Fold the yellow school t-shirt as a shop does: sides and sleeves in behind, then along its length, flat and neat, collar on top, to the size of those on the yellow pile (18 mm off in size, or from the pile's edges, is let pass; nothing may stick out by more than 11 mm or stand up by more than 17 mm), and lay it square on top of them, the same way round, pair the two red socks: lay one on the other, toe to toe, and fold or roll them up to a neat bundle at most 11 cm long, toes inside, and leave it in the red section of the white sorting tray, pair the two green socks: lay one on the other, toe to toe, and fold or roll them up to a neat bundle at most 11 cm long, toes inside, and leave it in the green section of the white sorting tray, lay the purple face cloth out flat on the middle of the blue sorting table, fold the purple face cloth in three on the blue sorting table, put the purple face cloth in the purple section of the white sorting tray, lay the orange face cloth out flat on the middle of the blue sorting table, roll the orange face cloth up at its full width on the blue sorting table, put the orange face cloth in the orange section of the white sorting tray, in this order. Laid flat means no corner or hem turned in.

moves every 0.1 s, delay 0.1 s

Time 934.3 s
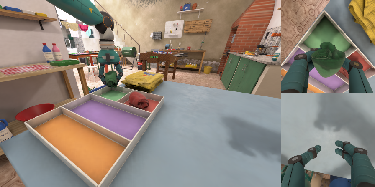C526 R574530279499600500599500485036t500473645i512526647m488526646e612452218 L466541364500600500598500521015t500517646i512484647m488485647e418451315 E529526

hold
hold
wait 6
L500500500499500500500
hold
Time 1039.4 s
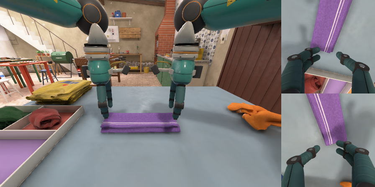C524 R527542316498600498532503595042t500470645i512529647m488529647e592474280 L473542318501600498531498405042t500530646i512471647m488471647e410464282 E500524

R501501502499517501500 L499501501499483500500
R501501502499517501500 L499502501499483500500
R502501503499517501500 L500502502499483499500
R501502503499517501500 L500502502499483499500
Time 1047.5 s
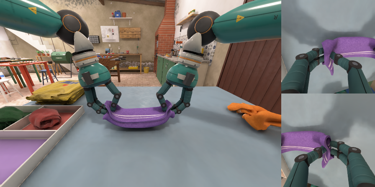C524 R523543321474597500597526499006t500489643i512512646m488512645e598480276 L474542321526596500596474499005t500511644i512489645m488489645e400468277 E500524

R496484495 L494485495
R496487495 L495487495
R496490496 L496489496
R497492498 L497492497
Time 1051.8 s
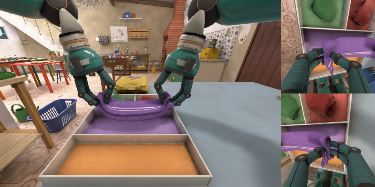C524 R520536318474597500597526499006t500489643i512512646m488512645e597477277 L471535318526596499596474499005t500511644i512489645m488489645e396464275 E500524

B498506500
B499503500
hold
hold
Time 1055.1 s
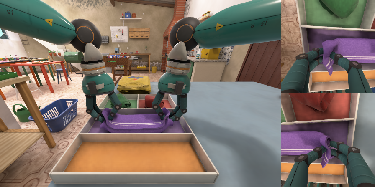C524 R522551318492600500600508499005t500488644i512511646m488510645e590481280 L472552319509600500600491499005t500512644i512489645m488489645e407470281 E500524

R500505501 L501505500
R499504501 L501504500
L501502500
hold
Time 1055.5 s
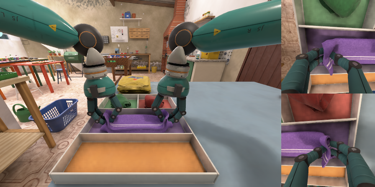C524 R521553318492600500600508499005t500489644i512511646m488510645e589482280 L473554319508600500600492499005t500511643i512489645m488489645e408471281 E500524

R500500500
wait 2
Rt500505498i500496498m500497499 L500500500500500501500t500495499i500503499m500503499
R500499500500500498500t500501500i500499499m500501500 L500499499500500502500t500499500i500499500m500499500
R500499500500499497500t500490501i500509500m500510501 L500498499500500502500t500510502i500490501m500490501
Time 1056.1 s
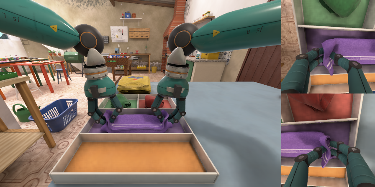C524 R521553318492600500600508499006t500488644i512511646m488511645e589482280 L473554319507600500600493499005t500511644i512489645m488489646e409470282 E500524

R500498500500499497500t500494502i500504501m500504501 L500497500500500503500t500506502i500496501m500496501
R500497500499500497500t500487501i500512501m500511501 L500496500500500503500t500514502i500489501m500489501
R500496500t500496501i500504501m500503501 L501495501500500503500t500505500i500497500m500497500
R501495500500500498500t500491500i500510500m500510500 L500494500500500503500t500509500i500491500m500491500
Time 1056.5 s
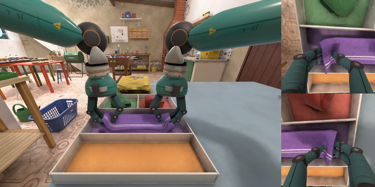C524 R521552318497600500600503499024t500478646i512520647m488519647e587481281 L473552318503600500600497499025t500522646i512480647m488480647e411469282 E500524

R502494500500500497500t500499500i500501500m500502500 L499493500t500501500i500499500m500499500
R503492500t500493500i500508500m500509500 L498492500500500502500t500507500i500492500m500491500
R503492501500500499500m500506500 L497492500
R504491501t500495500 L496491500i500494500m500494500
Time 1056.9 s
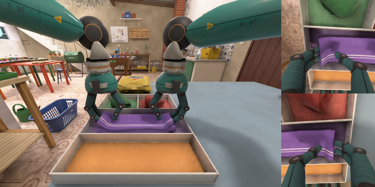C524 R523549318500600500600500499037t500473646i512526647m488526647e587479282 L472549319500600500600500499036t500528646i512474647m488474647e411467283 E500524

R505489499 L495490500
R504487499 L496488500
R503486500 L498486500
R501485501 L499484500
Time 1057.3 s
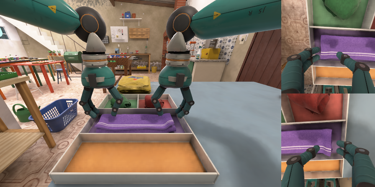C524 R524544318500600500600500499044t500469646i512530647m488530647e589476281 L470544318500600500600500499043t500531646i512470647m488470647e409464282 E500524

R500482501 L499483500
R498482500 L500483500
R497485500 L501485500
R498491500 L501490499
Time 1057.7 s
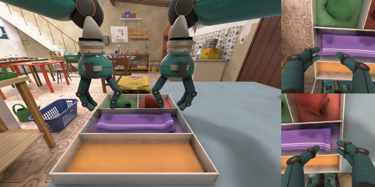C524 R524537318500600500600500499044t500469646i512530647m488530647e589472281 L470537319500600500600500499044t500531646i512470647m488470647e408460281 E500524

hold
R500499500
hold
Rt500502500i500498500m500498500 Lt500498500i500502500m500502500
R504499500t500504499i500497499m500497499 L499498500t500496499
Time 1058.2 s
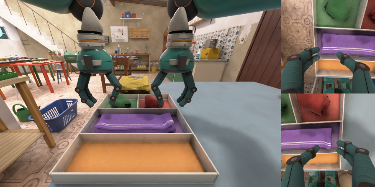C524 R524535318500600500600500499043t500469646i512530647m488530647e588472282 L470536318500600500600500499043t500531646i512470647m488470647e408460281 E500524

R511498500t500501500i500499500m500499500 L496497498t500499500i500501500m500501500
R518497498i500499500 L493494496i500501500m500501500
R524496497t500499500 L492492494t500501500
R528495497 L492491493e490490494
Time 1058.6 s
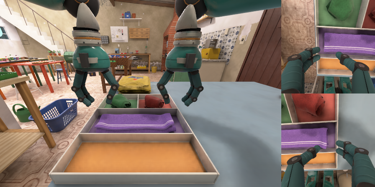C524 R531534318500600500600500499040t500471646i512528647m488529647e594471279 L468533317500600500600500499040t500529646i512472647m488472647e405458279 E500524

R530496498 L491491493
R531495498m500499500 L491492493
R530493497 L491492494500500499500
R529493496 L490492495
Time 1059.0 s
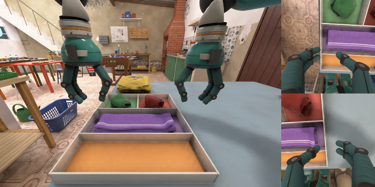C524 R544531317500600500600500499040t500471645i512528647m488528647e604469273 L464529314500600500600500499040t500529645i512472647m488472647e401455277 E500524

R528495495 L489492495
R526496495 L490492494
R522497496 L493493494
R518498498 L495494495
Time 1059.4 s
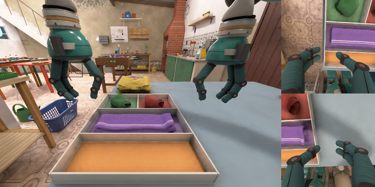C524 R554529314500600500600500499040t500471645i512528647m488528647e612467267 L460526312501600500600499499040t500529645i512472647m488472647e397453274 E500524

R513498499 L496496497
R507499499
hold
hold
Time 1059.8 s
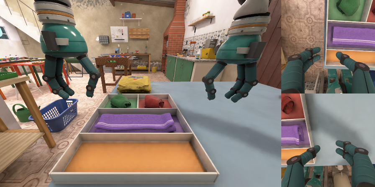C524 R558529314500600500600500499040t500471645i512528647m488528647e614466265 L459525311500600500600500499040t500529645i512472647m488472647e396452273 E500524

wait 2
B500498500
B501495500
B501493500
L501500500 B501491500
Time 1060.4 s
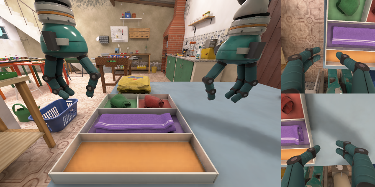C524 R558529314500600500600500499040t500471645i512528647m488528647e615466265 L459525311501600500600499499040t500529645i512472647m488472647e396452273 E500524

B502489500
B502487500
B502484500
R501500500 B502482500
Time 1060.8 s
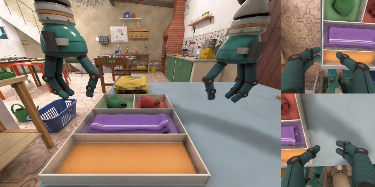C524 R558529314500600500600500499040t500471645i512528647m488528647e616466265 L459525311501600500600499499040t500529645i512472647m488472647e397452273 E500524

B503481501
B504479501
B504477500
B504475500
